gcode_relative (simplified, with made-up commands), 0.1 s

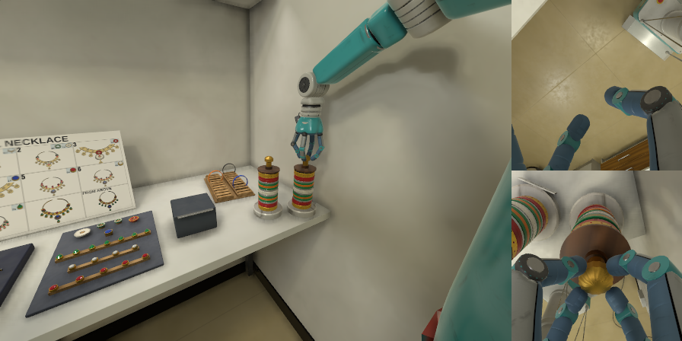R 458 -632 1005, 0 0 -100, -98 -19 0, 27, tips 0 -20 122, 20 0 122, 0 20 122, -20 0 123. L 446 283 1258, 0 0 -100, -17 -99 0, 23, tips 0 18 123, 96 0 109, 0 -18 123, -96 0 109. Base. Head -46 21. Camera 141 -67 1192, 65 -67 -36, -72 -70 0

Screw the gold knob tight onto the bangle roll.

T1 G91 G1 X0.1 Y-0.7 Z0.5 A0.0 B0.0 C10.4 S30.5
T2 G91 G1 X0.0 Y0.0 Z0.0 A0.0 B0.0 C0.0 S23.1
